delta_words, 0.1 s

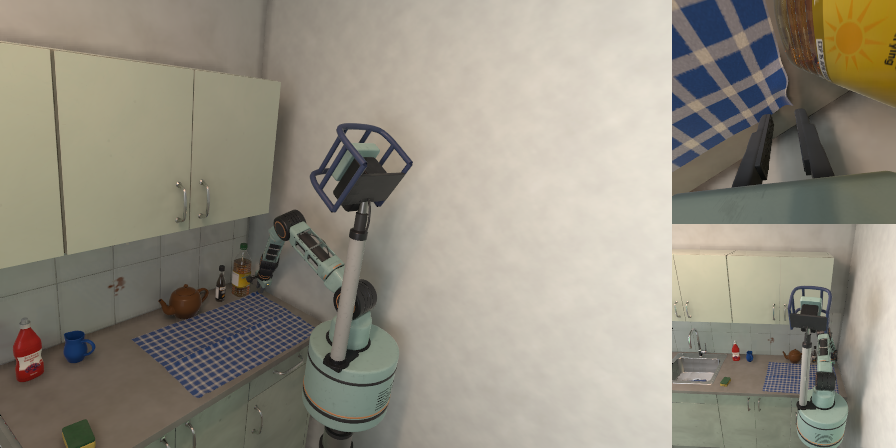R -250 1045 1920, -18 90 40, -65 -41 64, 24. Camera 1982, 4 31 95, 99 -14 0

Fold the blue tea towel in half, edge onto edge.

R right 1 up 16 away 2 close 1
